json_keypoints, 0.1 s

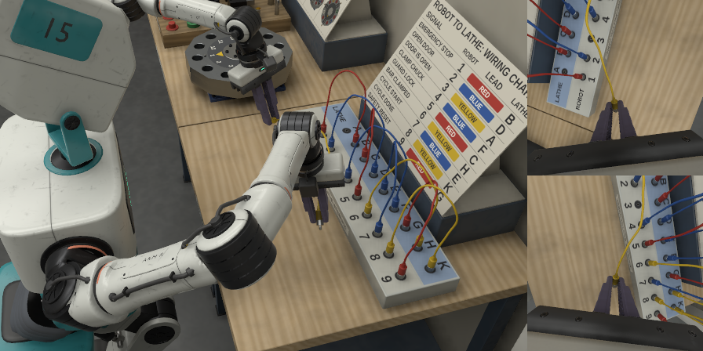R 511 -92 97, 23 6 -97, 91 -36 20, 14. L 509 246 98, 22 -6 -97, -90 -39 -18, 14. Base. Camera 184 -823 973, 20 69 -69, 96 -28 0
{"right": {"points": [483.4, -98.9, 213.8, 495.8, -85.7, 94.0, 526.5, -97.6, 100.5]}, "left": {"points": [482.2, 254.0, 214.4, 493.6, 239.8, 94.6, 523.9, 252.7, 100.6]}, "base": [0.0, 0.0, 0.000]}

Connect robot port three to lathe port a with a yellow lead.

{"right": {"points": [479.3, -88.0, 213.4, 506.8, -63.0, 98.9, 524.3, -71.9, 102.9]}, "left": {"points": [480.3, 281.6, 214.3, 506.3, 256.5, 99.4, 523.6, 265.8, 103.0]}}
